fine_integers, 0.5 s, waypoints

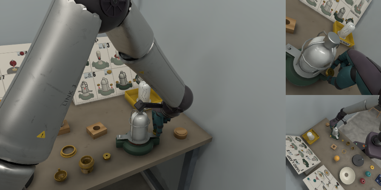R 570 -57 64, 1 0 -100, 78 63 1, 9, tips 14 30 125, 17 64 125, 6 45 70, -10 42 61, -22 41 56. Camera 6 -278 558, 77 39 -50, 48 -87 6
57048,-5666,6370,13467,28300,59,922,1350,3012,12460,1664,6406,12549,632,4462,6951,-980,4206,6130,-2186,4072,5577

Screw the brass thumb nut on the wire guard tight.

56999,-5649,6414,13472,28302,55,1143,-93,2931,12462,3032,6326,12553,632,4457,6867,-980,4205,6133,-2170,4072,5588
